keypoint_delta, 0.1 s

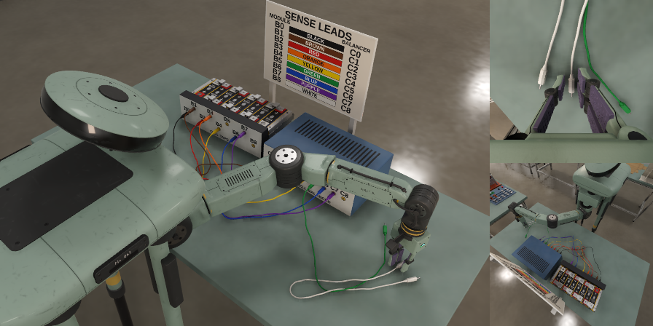R 441 1113 828, 0 100 0, -56 0 83, 22. Base. Camera 1138, 0 67 75, 100 0 0

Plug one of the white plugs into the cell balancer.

R500508500501500501501500500 B500500500
